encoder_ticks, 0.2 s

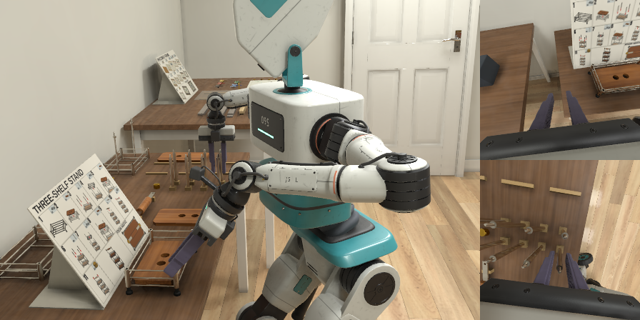R joints 89 141 -98 123 -94 82 -81, 97 -561 81, 0 0 -100, -89 46 0, 29. L joints 109 77 -113 132 68 -50 36, 471 234 173, 57 -30 -77, -46 -89 0, 32. Torso joints 255. Base. Camera 690 1235 729, -34 -89 -31, -93 37 -4
3062,3657,933,3447,980,2985,1129,29,3292,2930,764,3554,2825,1482,2456,32,255,0,0,2048

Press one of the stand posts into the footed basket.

3062,3657,934,3447,980,2985,1129,0,3292,2929,765,3554,2824,1482,2457,32,255,0,0,2048
